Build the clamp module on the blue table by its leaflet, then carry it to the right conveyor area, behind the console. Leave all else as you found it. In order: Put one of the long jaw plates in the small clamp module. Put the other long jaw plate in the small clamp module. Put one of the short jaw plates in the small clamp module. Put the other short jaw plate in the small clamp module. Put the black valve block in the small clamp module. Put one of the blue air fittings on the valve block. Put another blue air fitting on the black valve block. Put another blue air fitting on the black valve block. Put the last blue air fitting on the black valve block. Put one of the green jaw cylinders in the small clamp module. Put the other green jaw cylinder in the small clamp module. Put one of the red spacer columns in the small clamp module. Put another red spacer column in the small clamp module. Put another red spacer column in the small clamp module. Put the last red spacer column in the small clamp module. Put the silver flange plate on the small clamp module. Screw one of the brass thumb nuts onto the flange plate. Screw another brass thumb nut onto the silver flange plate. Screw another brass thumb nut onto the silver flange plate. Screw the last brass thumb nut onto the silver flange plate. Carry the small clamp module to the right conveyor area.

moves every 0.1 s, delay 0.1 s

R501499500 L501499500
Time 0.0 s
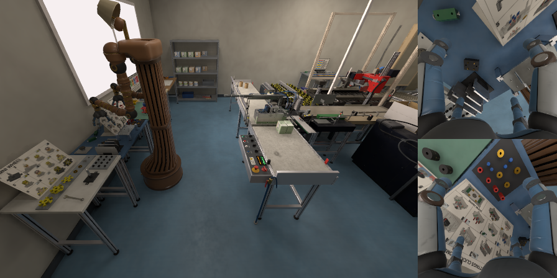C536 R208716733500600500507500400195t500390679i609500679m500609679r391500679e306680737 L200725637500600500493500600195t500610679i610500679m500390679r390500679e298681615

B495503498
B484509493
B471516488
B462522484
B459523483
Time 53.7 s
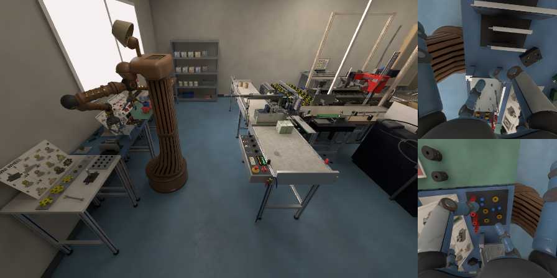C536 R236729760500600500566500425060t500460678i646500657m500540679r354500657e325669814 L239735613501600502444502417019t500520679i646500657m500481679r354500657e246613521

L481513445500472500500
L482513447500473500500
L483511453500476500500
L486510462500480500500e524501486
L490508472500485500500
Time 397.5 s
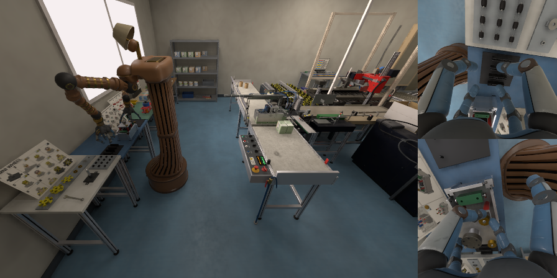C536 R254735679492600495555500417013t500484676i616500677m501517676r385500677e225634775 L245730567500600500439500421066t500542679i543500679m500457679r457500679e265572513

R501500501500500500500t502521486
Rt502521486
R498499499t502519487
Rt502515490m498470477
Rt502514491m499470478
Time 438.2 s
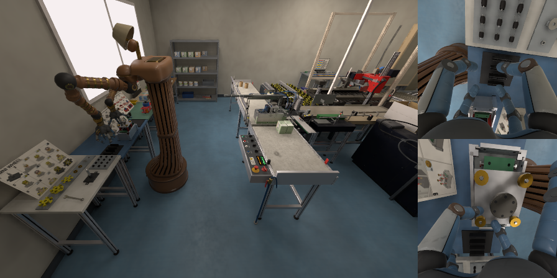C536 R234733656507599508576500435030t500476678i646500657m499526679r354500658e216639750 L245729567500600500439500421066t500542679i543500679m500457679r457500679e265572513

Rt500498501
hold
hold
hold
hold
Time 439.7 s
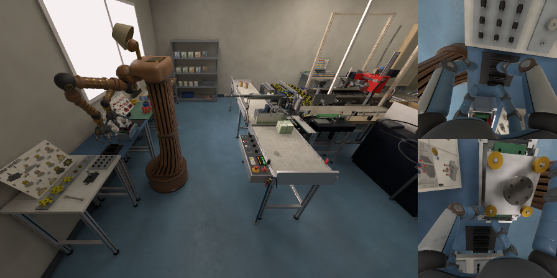C536 R230733647507599509576500435032t500472680i646500657m499524678r354500658e215639742 L244730567500600500439500421066t500542679i543500679m500457679r457500679e265572513

R519499516e502500512
R512500521t500508497e502497517
R501500520t500510496
R489500514
R482499505t500500499
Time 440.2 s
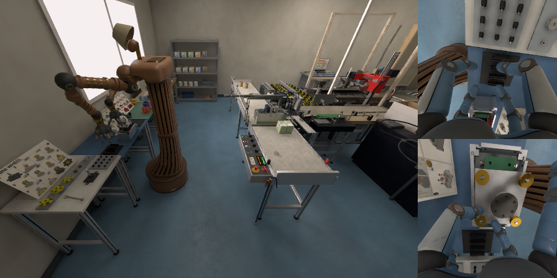C536 R232733656507599508576500436030t500476678i646500657m500525679r354500658e216638750 L245729567500600500439500421066t500542679i543500679m500457679r457500679e265572513

R481499495t500498501
R485500487
R493500482m495495498
R501500481m494491496
R512499488m495493497e498501486
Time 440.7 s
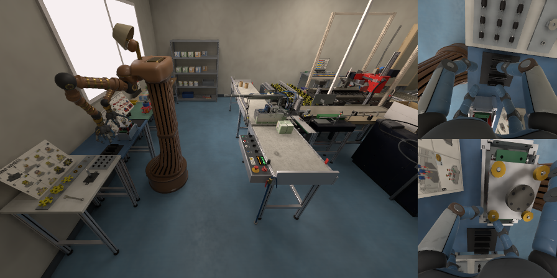C536 R226733648508599509576500435033t500474679i646500657m502527679r354500658e215639743 L244730567500600500439500421066t500542679i543500679m500457679r457500679e265572513

R520499497m498499500e499500494
R521499507
R519499516
R512500521t500507497
R502500518500498499500t500509496
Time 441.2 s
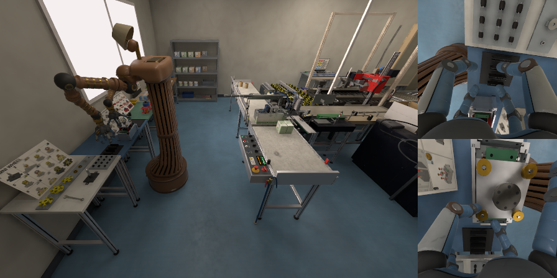C536 R234733653507599508576500436034t500472680i646500657m500525679r354500658e215639747 L244730567500600500439500421066t500542679i543500679m500457679r457500679e265572513

R492500504500486500500
R488500491500471500500t500501500
R492501491500460500500t500499501e491480478
R499501497500455500500
R502499501500460501500
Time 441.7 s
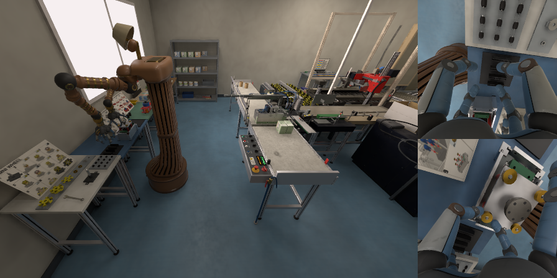C536 R230734651501599511599500488031t500475679i646500657m500526679r354500658e212631741 L244730567500600500439500421066t500542679i543500679m500457679r457500679e265572513

R503498502500470501500
R502499503500484500500
hold
hold
hold
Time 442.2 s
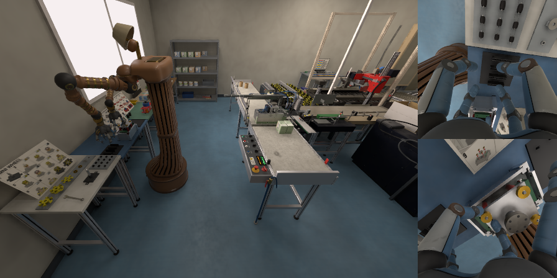C536 R230734652498599511599500517031t500475679i646500657m500526679r354500658e212628739 L245730567500600500439500421066t500542679i543500679m500457679r457500679e265572513

Rt500505500m500495500
R501499502
R502499503t500505500m500494500
Rt500500499m500494500
R501500502500504500500t500507496i499500501m500491495r501500501
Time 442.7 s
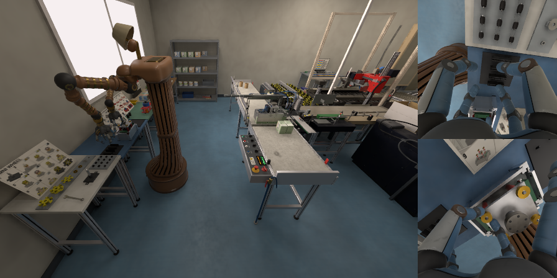C536 R230733652498599511599500517024t500477680i646500657m500521680r354500658e212628740 L245730567500600500439500421066t500542679i543500679m500457679r457500679e265572513

R501500502500511500500t500518490i494500505m501478486r506500505
R500499502500516500500t500527484i492500506m501466475r508500506
R501499501500518500500t500528482i492500506m500464473r508500506e502507503
R501499502500519500500i492500506m500463473r508500506
R501499502500518500500i492500505r508500506
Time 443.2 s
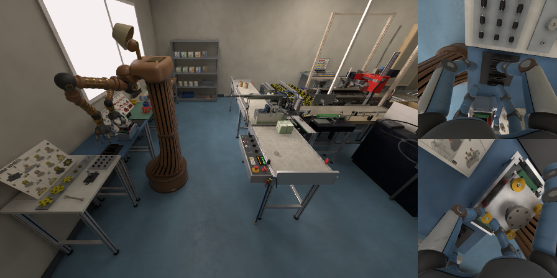C536 R230734652501599511599500487020t500480678i637500665m500520679r363500665e213632742 L244730567500600500439500421066t500542679i543500679m500457679r457500679e265572513

R501499502500518500500i492500505r508500505
R501498502500518500500i492500505r508500505e502506505
R501498502500518500500i493500504r508500505
R501499502500518500500i493500504m498463473r508500505
R501499502500518500500i493500504r509500504
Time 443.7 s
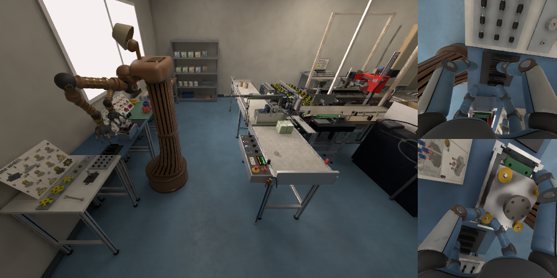C536 R230734652505599510589500454019t500481678i625500672m503519678r376500673e214636745 L244730567500600500439500421066t500542679i543500679m500457679r457500679e265572513

R500498501500518500500t500526484m496463473r507500504
R500498500500518500500t500525484i495500503r506500503e502505504
R500498500500518501500t501519489i494500503m494469479r505500502
R501498500500518501500t500514492i492500504m491476485r505500502
R501498501500518500500t501512493i494500503m489478486
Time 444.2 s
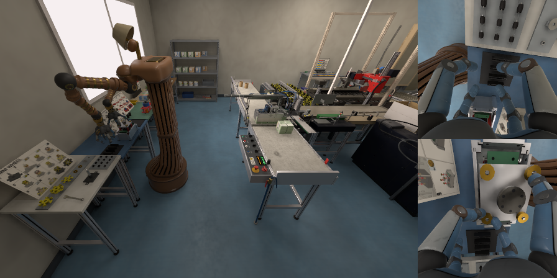C536 R230734652508599508568501427018t500481678i616500677m506519678r386500678e216640748 L244730567500600500439500421066t500542679i543500679m500457679r457500679e265572513

R500498501499518500500t501516491i498500501m489474483r501500500
R500499501499518500500t501518489i501500500m488470480r499500499
R500499500499518500500t501521487i502500499m488467477r498500499e503505504
R500499501500498500500t501523485m488463473e499498499
R499499500t502523485e498497497
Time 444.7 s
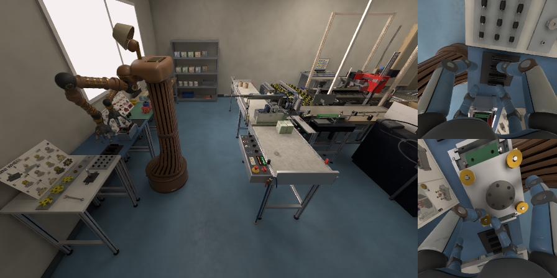C536 R231734653510599506550500413013t500484677i614500678m505516677r385500677e218643750 L245729567500600500439500421066t500542679i543500679m500457679r457500679e265572513

R498499499t502522485m488466474r499500500e499499497
Rt502522486m488467475
Rt502522486
Rt502522486
R501500501500500500500t502522485m487467474
Rt502522485
Rt502521486m489468476
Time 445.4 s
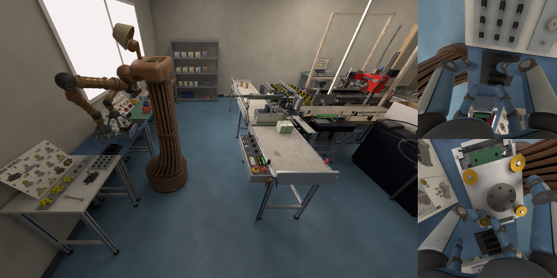C536 R233734654511599507552500415006t500487675i615500677m501513675r384500677e218644750 L245730567500600500439500421066t500542679i543500679m500457679r457500679e265572513

Rt500519488m500472479
Rt500516489m498485489
hold
R495498497t500518487m497483487
Rt500519487m497482487
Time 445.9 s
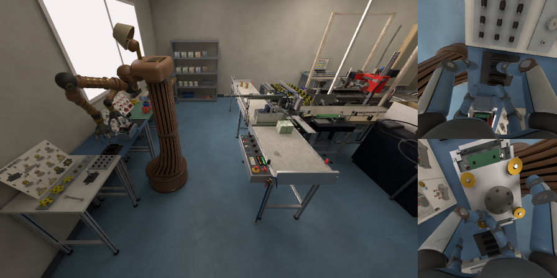C536 R233734654511599507552500415000t500489675i615500677m503501668r384500677e218644750 L245730567500600500439500421066t500542679i543500679m500457679r457500679e265572513

Rt500516490i504500498m497487491r496500498
Rt500504496i516500492m497504501r484500491
Rt500490501i520500489m497522509r476500485
Rt500485502i521500487m496527510r479500487
Rt500484504i516500488m496529512r486500490
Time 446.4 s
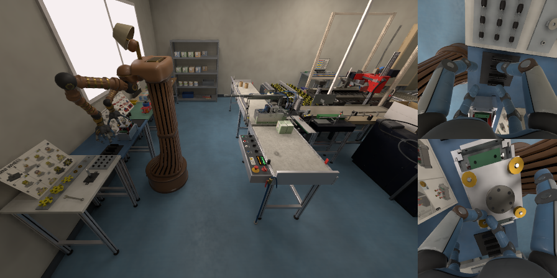C536 R232734654511599507552500415009t500480676i635500667m508509670r363500664e218643750 L244730567500600500439500421066t500542679i543500679m500457679r457500679e265572513

Ri511500491m491528511r491500493
Rt500497501m493521507
Rm498502501
Rt500501500m500494498r498500498
Rm501492498
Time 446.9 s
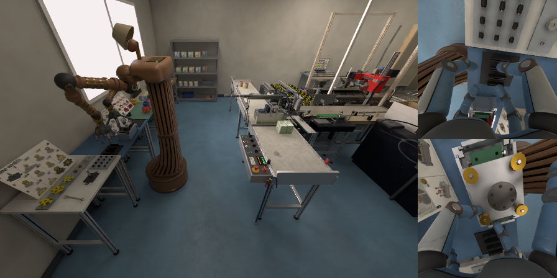C536 R231734653510599507552500415041t500472679i645500658m499533680r354500658e218643750 L245730567500600500439500421066t500542679i543500679m500457679r457500679e265572513

hold
Rr498500498
R500500500499486501500t500500501
R499499499499465501500
R499499499500453500500m501499500e489477482
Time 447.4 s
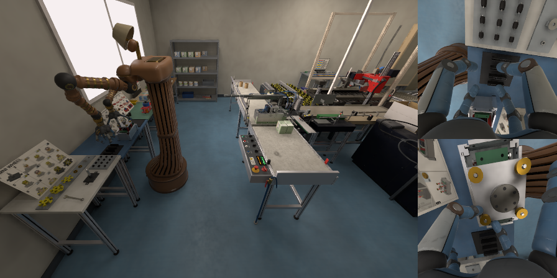C536 R231734653508599508573500431036t500472679i645500658m499528679r356500660e216640748 L245730567500600500439500421066t500542679i543500679m500457679r457500679e265572513

R501499499500450500500
R502500501500449500500
R503500502500449500500e493479487
R502499502500463500500t500500499
R501499501500485500500m500501500
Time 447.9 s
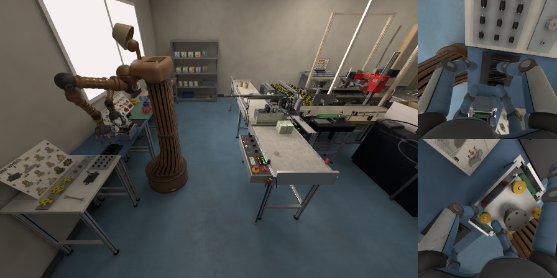C536 R231734652498599512599500515035t500472679i645500658m500527679r356500660e212629740 L245730567500600500439500421066t500542679i543500679m500457679r457500679e265572513

R501499501m500501500
hold
Rm500499500r498500498
Rt500504500m500495500
R501499499
Rt500504500m500495500
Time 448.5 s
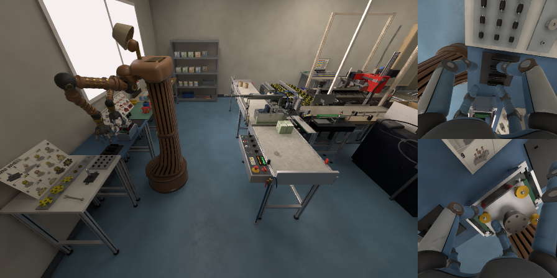C536 R230734652498599512599500517030t500474679i645500658m500524679r357500660e212628740 L245730567500600500439500421066t500542679i543500679m500457679r457500679e265572513

Rt500499500m500495500
Rt500498500m500495500
R502500501m500494500
Rm500494500
Rm500497500
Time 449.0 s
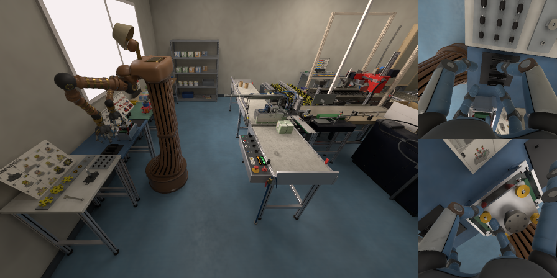C536 R231734652498599512599500516025t500473679i645500658m500518680r357500660e212629739 L245730567500600500439500421066t500542679i543500679m500457679r457500679e265572513

R500500501499504500500t500512495i497500502m500485491r499500499
R500500501499511500500t500522488i493500506m500472480r503500502
R500500501500516501500t500528483i492500506m499463470r506500505
R500499501500517501500i492500506m498463471r507500506
R500499501500517500500i492500506r505500504e501504502
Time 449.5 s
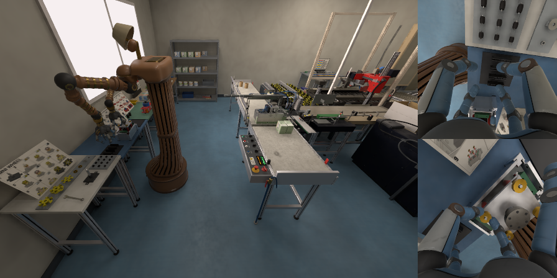C536 R231734652500599511600500495019t500476678i637500665m503516678r365500667e213632741 L244730567500600500439500421066t500542679i543500679m500457679r457500679e265572513

R500499501500517500500i492500505m496463472r505500503
R500498500500516500500t500524485i492500505m495463472r504500503
R500498500500516500500i492500505
R501498501500512500500i492500505m492463472r499500499
R501498501i491500505
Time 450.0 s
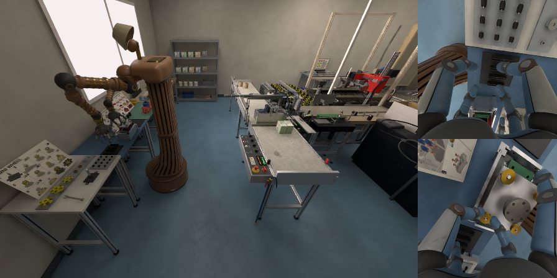C536 R231734652504599511594500466018t500478677i625500672m506515678r371500671e214635743 L244730567500600500439500421066t500542679i543500679m500457679r457500679e265572513

R501498501500501500500t501521488i492500504m490466475
Rt501523486i494500503m490463471r498500498
Rt501523486i496500502m489463471
Rt501523486
Rt501523486
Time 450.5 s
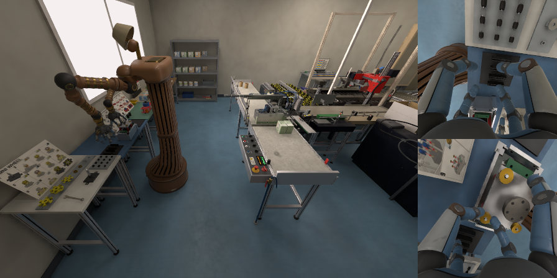C536 R231734652504599511594500466018t500478677i616500677m506515678r377500675e214635743 L245730567500600500439500421066t500542679i543500679m500457679r457500679e265572513

hold
Rt501517491m493472481r495500497
Rt500505498m497491496r498500499
R501497500t500499500m500501500r499500500
R501497501t500499500
R501496501t500499499m499501499
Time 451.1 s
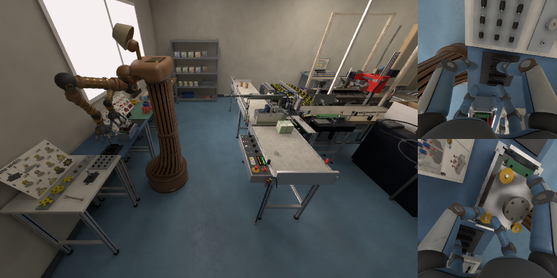C536 R231734652504599511594500466022t500476678i616500677m506518679r377500675e214635743 L245730567500600500439500421066t500542679i543500679m500457679r457500679e265572513

R501493501t500498499m499501499r502500501
R501491501t500494500i511500494m497509499r492500495
R501494501i517500491m496510500r486500491
Rt500497501i517500490m496508501r488500492
Rt500501501i516500489r491500493
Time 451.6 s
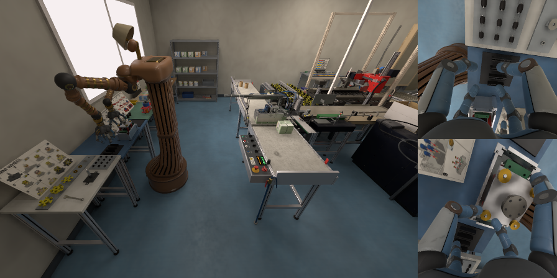C536 R230731652504599511594500466036t500470678i629500671m503526678r368500669e213633744 L245730567500600500439500421066t500542679i543500679m500457679r457500679e265572513

Rt500503501i513500490m498501501r492500493
Rt500501501m499501501
Rt500487505i499500500m499514504r501500500
Rt500463507i485500510m500541507r513500509
Rt500437503i474500516m500566503r525500515
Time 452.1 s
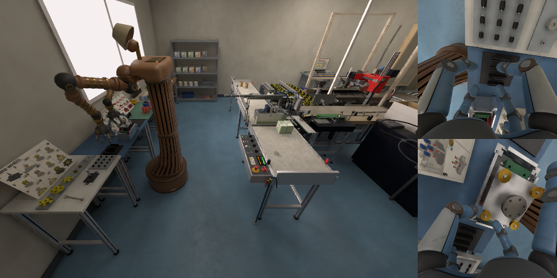C536 R230731652504599511594500466052t500463682i640500662m500535682r361500663e213634743 L245730567500600500439500421066t500542679i543500679m500457679r457500679e265572513

Rt500443498i473500515m500566496r526500514
Rt500458493i481500509m500544492
Rt500479494
Rt500490496r503500501
hold
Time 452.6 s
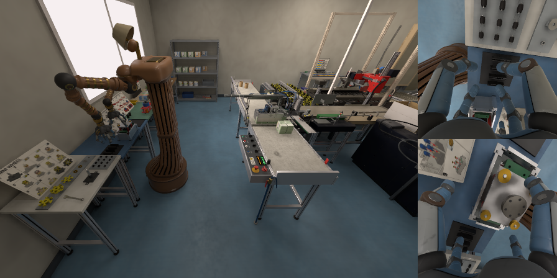C536 R230731652504599511594500466195t500392680i611500678m500608679r389500679e213634743 L245730567500600500439500421066t500542679i543500679m500457679r457500679e265572513

hold
R501496502t500508500i496500500m500497500r504500500
R501494501t500514500i490500500m500491500r509500500
R501493501t500512500i488500500m500488500r512500500
R502492501t500508500i488500500m500489500r511500500
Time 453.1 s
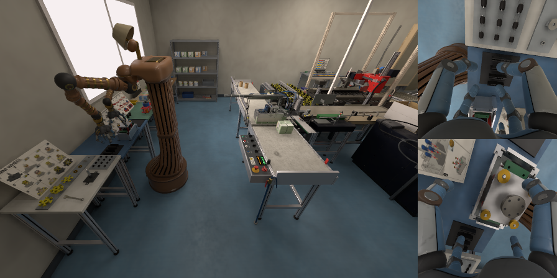C536 R230729652504599511594500466182t500401679i603500679m500602679r397500679e213633744 L245730567500600500439500421066t500542679i543500679m500457679r457500679e265572513

R501491501t500505500i488500500m500489500r511500500
R501491501t500504500i488500500m500489500r511500500
R502490502500501500500t500504500i488500500m500489500r511500500
R503489504499503501500t500506500i488500500m500489500r511500500
R505491506499504501500t500508500i488500500m500488500r511500500e500494507
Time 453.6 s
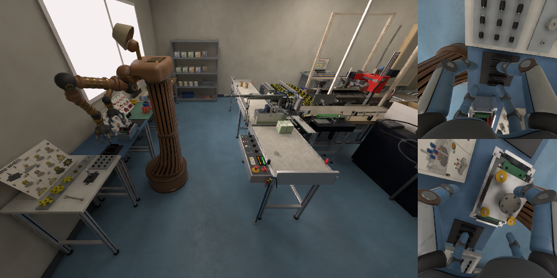C536 R231724652504599511593500464156t500410679i584500679m500585679r415500679e213630746 L245730567500600500439500421066t500542679i543500679m500457679r457500679e265572513

R507495508499506501500t500508500i488500500m500488500r511500500
R509497510498507501500t500509500i488500500m500488500r511500500
R509498510498508501500t500509500i488500500m500488500r512500500
R509498510498508502500t500509500i488500500m500488500r512500500
R509499510498508501500t500509500i488500500m500488500r512500500
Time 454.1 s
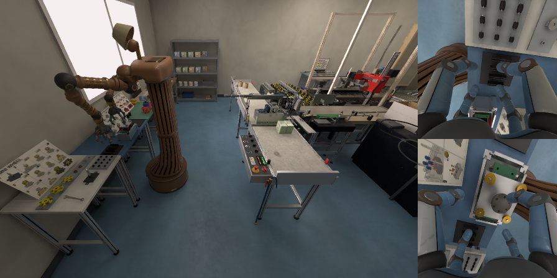C536 R234722656503600507588501452123t500424679i566500679m500567679r432500679e215630752 L245730567500600500439500421066t500542679i543500679m500457679r457500679e265572513

R508499510498508501500t500510500i488500500m500488500r512500500
R508499509498507501500t500512500i488500500m500488500r512500500
R508499508498506501500t500512500i488500500m500487500r513500500
R507500508499506501500t500512500i488500500m500487500r513500500
R506500508499506501500t500512500i495500500m500494500r506500500
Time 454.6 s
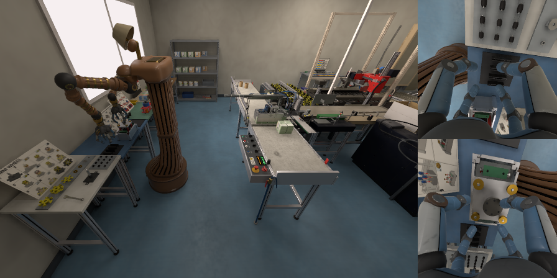C536 R238722661501600503580501441088t500441679i548500679m500548679r450500679e217633759 L245730567500600500439500421066t500542679i543500679m500457679r457500679e265572513

R506500507499505500500t500512500i495500500m500495500r506500500
R506500507499505500500t500512500i498500500
R506499506499504501500t500505498i488500496m500488496r512500496
R505499506499504501500t500501500i499500500m500499500r502500500
R503500505499503500500t500503499i496500499m500496499r504500499
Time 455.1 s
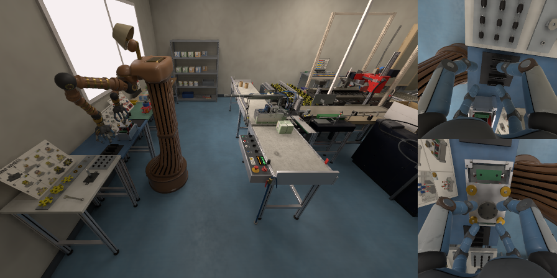C536 R241722664500600501574501433061t500457678i537500677m500537677r462500678e220635764 L245730567500600500439500421066t500542679i543500679m500457679r457500679e265572513

R503502503499502500500t500512497i488500495m500487495r513500495
R502503502t500502501i503500501m500503501r497500501
hold
Rt500495502r490500503
hold
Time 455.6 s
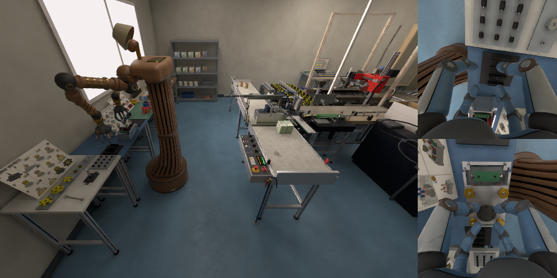C536 R241723665500600500572500431059t500460679i539500678m500539678r461500679e220636765 L245730567500600500439500421066t500542679i543500679m500457679r457500679e265572513

hold
Ri501500500
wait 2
R501506500
R501513500e500504497
R501517501
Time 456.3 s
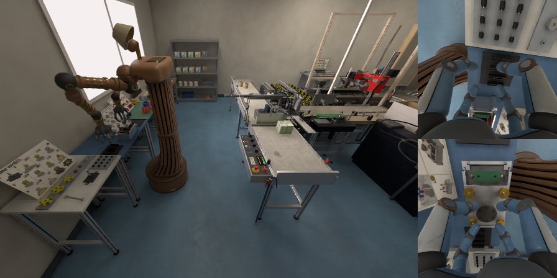C536 R241726665500600500572500431062t500459679i541500679m500541679r459500679e220637765 L245730567500600500439500421066t500542679i543500679m500457679r457500679e265572513

R501517501
R501514501500500500500
R501511501
R501506501
hold
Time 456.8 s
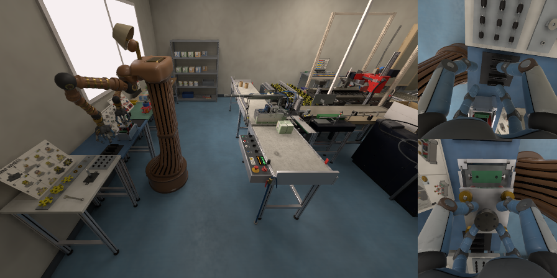C536 R241733665500600500573500431062t500459679i540500678m500541679r459500679e221641764 L245730567500600500439500421066t500542679i543500679m500457679r457500679e265572513

hold
Rt500505500i496500501m500495500r505500500
hold
Rt500505500i496500500m500495500r505500500
Rt500505500i494500500m500495500r505500500
Rt500505500i494500500m500495500r505500500
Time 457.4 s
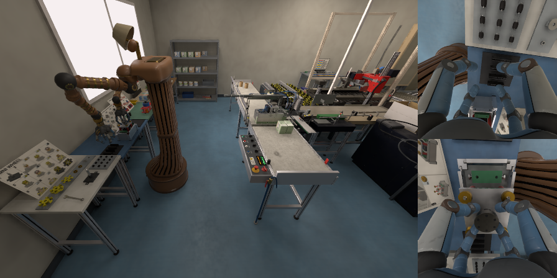C536 R241733665500600500573500431050t500465679i535500679m500535679r464500679e221641764 L244730567500600500439500421066t500542679i543500679m500457679r457500679e265572513

Rt500505500i495500500m500495500r505500500
Rt500499500i494500500m500494500r505500500
Rt500499500i494500500m500494500r505500500
Ri494500500m500494500r501500500
Ri494500500m500499500
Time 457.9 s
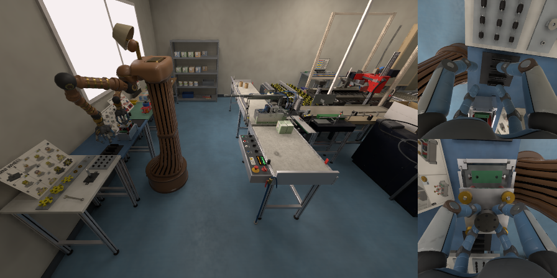C536 R241733665500600500573500431042t500467679i528500680m500528680r469500680e221641764 L245730567500600500439500421066t500542679i543500679m500457679r457500679e265572513

Rt500510496i485500493m500485493r515500493
Rt500520490i473500483m500472483r529500484
Rt500520490i473500482m500472483r529500484
R501495501i474499484m500473484r527500485
R501491501t500519490i472500482m500471482r529500483
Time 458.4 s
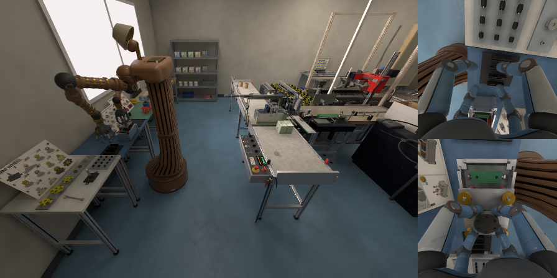C536 R241734665500600500572500431032t500472677i522500677m500523677r474500677e221641764 L244730567500600500439500421066t500542679i543500679m500457679r457500679e265572513

R501487501t500522487i468500478m500468478r533500479
R501483501t500523487i467500477m500466477r535500478
R501474500
R502463500r535500477
R502455500
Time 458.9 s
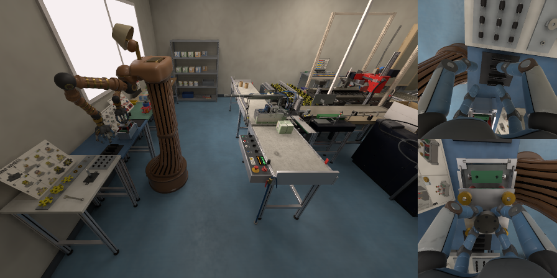C536 R241728665500600500572500431031t500472677i522501677m500523677r475500677e221638764 L244730567500600500439500421066t500542679i543500679m500457679r457500679e265572513

R501437501500498500500
R498435502500493500500e494465503
R494444503500485501500e495465504
R492473505500479501500e496467505
R490482506500477500500
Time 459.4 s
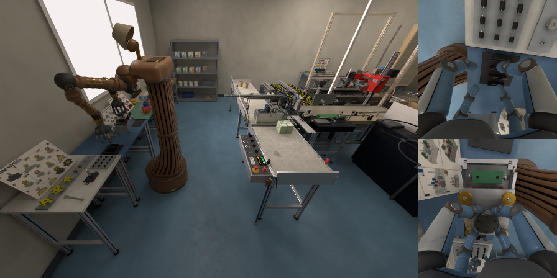C536 R239706666500600500585500447031t500472677i522501677m500523677r475500677e218623767 L245730567500600500439500421066t500542679i543500679m500457679r457500679e265572513

R489481507500476500500
R490479507500475500500
R491469506500475501500
R492474506500475501500e502483507
R491484506499475500500e503482507
